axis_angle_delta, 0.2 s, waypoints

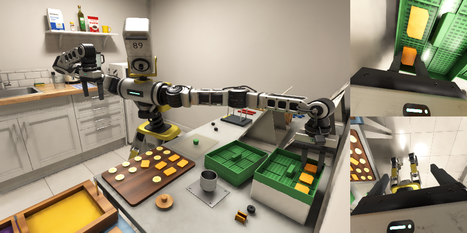R 281 -111 261, 0 0 -100, 0 -100 0, 110. L 88 811 98, 2 10 -100, -19 -98 -10, 33. Base. Camera 809 716 486, -78 -51 -35, -55 83 0

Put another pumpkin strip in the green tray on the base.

right position: 0.0 0.0 0.0
left position: 0.0 0.0 0.0; gripper: 4.8
base: 0.0 0.0 0.0
